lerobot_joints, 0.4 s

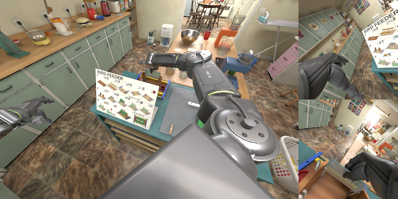R joints 84 48 -105 62 53 -56 93, 661 -449 137, 14 4 -99, 55 -83 5, 0, tips 13 35 105, 20 45 105, 6 45 105, -8 36 47, -18 35 43. L joints 91 62 -94 125 43 -56 64, 533 172 276, 25 -7 -97, -93 25 -26, 81, tips 13 10 103, 18 -89 104, 3 -90 105, -11 -90 102, -24 -88 86. Torso joints 837. Base. Head -35 52. Camera 116 -43 640, 50 -35 -79, -57 -82 0
{"right_j1.pos": 83.5, "right_j2.pos": 47.8, "right_j3.pos": -105.4, "right_j4.pos": 61.9, "right_j5.pos": 52.9, "right_j6.pos": -55.8, "right_j7.pos": 93.4, "right_grip.pos": 0, "right_thumb_x.pos": 12.5, "right_thumb_y.pos": 34.9, "right_thumb_z.pos": 105.1, "right_index_x.pos": 20.5, "right_index_y.pos": 45.4, "right_index_z.pos": 104.5, "right_middle_x.pos": 6.1, "right_middle_y.pos": 45.1, "right_middle_z.pos": 105.5, "right_ring_x.pos": -8.4, "right_ring_y.pos": 36.0, "right_ring_z.pos": 47.2, "right_little_x.pos": -18.0, "right_little_y.pos": 34.6, "right_little_z.pos": 43.0, "left_j1.pos": 91.1, "left_j2.pos": 61.8, "left_j3.pos": -94.1, "left_j4.pos": 125.0, "left_j5.pos": 43.4, "left_j6.pos": -56.3, "left_j7.pos": 63.6, "left_grip.pos": 100, "left_thumb_x.pos": 12.7, "left_thumb_y.pos": 10.4, "left_thumb_z.pos": 103.3, "left_index_x.pos": 17.7, "left_index_y.pos": -89.0, "left_index_z.pos": 104.2, "left_middle_x.pos": 3.3, "left_middle_y.pos": -89.5, "left_middle_z.pos": 105.2, "left_ring_x.pos": -10.5, "left_ring_y.pos": -90.1, "left_ring_z.pos": 102.1, "left_little_x.pos": -23.7, "left_little_y.pos": -87.9, "left_little_z.pos": 85.7, "t1.pos": 836.6, "forward.pos": 0.0, "left.pos": 0.0, "turn_left.pos": 0.0, "pan.pos": -35.0, "tilt.pos": 52.0}

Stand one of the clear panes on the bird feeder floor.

{"right_j1.pos": 82.3, "right_j2.pos": 47.0, "right_j3.pos": -105.2, "right_j4.pos": 60.2, "right_j5.pos": 53.1, "right_j6.pos": -54.8, "right_j7.pos": 93.1, "right_grip.pos": 0, "right_thumb_x.pos": 14.1, "right_thumb_y.pos": 53.4, "right_thumb_z.pos": 98.1, "right_index_x.pos": 18.2, "right_index_y.pos": 36.4, "right_index_z.pos": 101.0, "right_middle_x.pos": 4.7, "right_middle_y.pos": 35.9, "right_middle_z.pos": 100.5, "right_ring_x.pos": -8.6, "right_ring_y.pos": 35.4, "right_ring_z.pos": 46.8, "right_little_x.pos": -17.5, "right_little_y.pos": 33.8, "right_little_z.pos": 43.6, "left_j1.pos": 91.1, "left_j2.pos": 61.9, "left_j3.pos": -94.1, "left_j4.pos": 125.0, "left_j5.pos": 43.4, "left_j6.pos": -56.2, "left_j7.pos": 63.6, "left_grip.pos": 100, "left_thumb_x.pos": 12.7, "left_thumb_y.pos": 10.3, "left_thumb_z.pos": 103.3, "left_index_x.pos": 17.7, "left_index_y.pos": -89.0, "left_index_z.pos": 104.2, "left_middle_x.pos": 3.3, "left_middle_y.pos": -89.5, "left_middle_z.pos": 105.2, "left_ring_x.pos": -10.5, "left_ring_y.pos": -90.1, "left_ring_z.pos": 102.1, "left_little_x.pos": -23.7, "left_little_y.pos": -87.9, "left_little_z.pos": 85.7, "t1.pos": 836.6, "forward.pos": 0.1, "left.pos": 0.1, "turn_left.pos": 0.0, "pan.pos": -35.0, "tilt.pos": 52.0}
